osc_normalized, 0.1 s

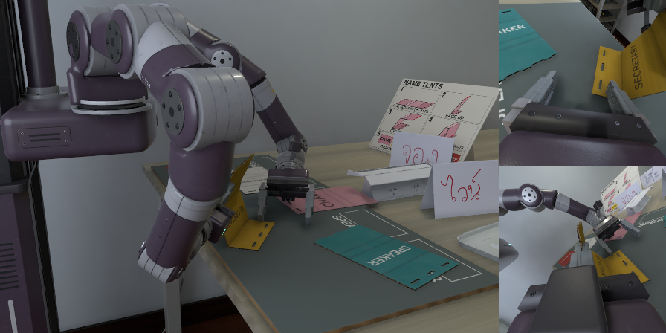R 257 -190 127, 65 74 17, 72 -53 -45, 2. L 408 -135 31, -41 -75 -51, -87 49 -1, 94. Base. Camera 29 -977 400, 32 91 -27, 94 -33 0

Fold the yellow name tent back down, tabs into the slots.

[0.036, -0.027, -0.003, 0.058, 0.069, -0.003, 1.00, 0.000, 0.000, 0.000, 0.000, 0.000, 0.000, -1.00, 0.000, 0.000, 0.000]
